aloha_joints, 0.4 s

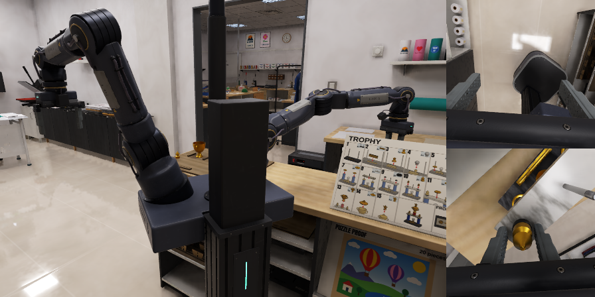R joints 82 52 -80 40 69 96 149, -72 -784 1053, 0 0 -100, 100 -3 0, 37. L joints 10 -11 -17 100 -21 81 4, 277 439 1184, 0 0 -100, 50 -86 0, 110. Torso joints 591. Base. Camera -768 320 1361, 88 -40 -27, -42 -91 0
[0.180, -0.183, -0.304, 1.750, -0.368, 1.406, 0.073, 1.00, 1.438, 0.914, -1.404, 0.695, 1.212, 1.674, 2.603, 0.33, 0.591, 0.000, 0.000, 0.000]

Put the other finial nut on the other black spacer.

[0.180, -0.184, -0.304, 1.750, -0.368, 1.406, 0.073, 1.00, 1.509, 0.859, -1.379, 0.553, 1.202, 1.769, 2.672, 0.33, 0.591, 0.000, 0.000, 0.000]
